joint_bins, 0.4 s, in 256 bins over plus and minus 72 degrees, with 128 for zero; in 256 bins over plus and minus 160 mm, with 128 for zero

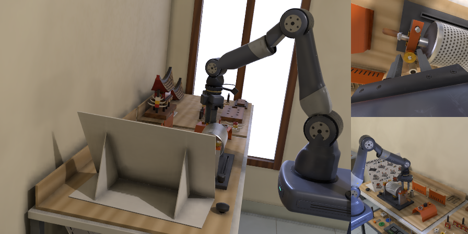R joints 21 29 91 0 60 130, 459 -151 161, 0 0 -100, -49 87 0, 36. Torso joints 473. Base. Camera 350 1411 634, 15 -95 -28, -98 -18 9

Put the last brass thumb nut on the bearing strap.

127 122 123 128 138 128 84 128 128 128 128
